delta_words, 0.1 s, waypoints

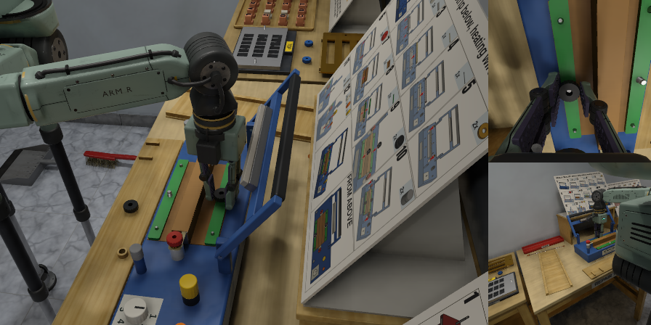R -60 574 610, 0 100 0, -96 -1 27, 25. Base. Camera 660, -2 64 77, 100 4 0

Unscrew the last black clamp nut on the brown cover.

R away 1 ccw 15 close 25 B500501500
